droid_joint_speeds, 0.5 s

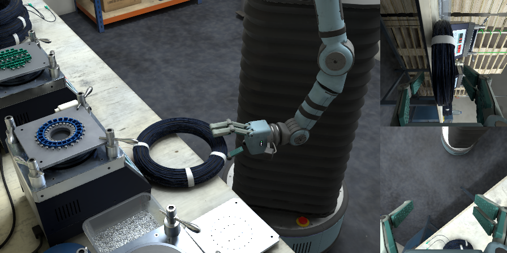R joints 70 0 45 0 -115 0, 553 -212 286, 0 0 -100, 0 100 0, 120. L joints -26 13 49 -148 -65 88, 222 410 20, 91 41 0, 0 0 100, 84. Torso joints 398. Camera 86 1354 852, 17 -76 -63, -98 -20 -1

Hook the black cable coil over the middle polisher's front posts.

[0.00, 0.00, -0.01, 0.00, 0.00, 0.00, 0.00, 0.01, 0.00, -0.01, 0.00, 0.01, 0.00, 0.64, 0.000]
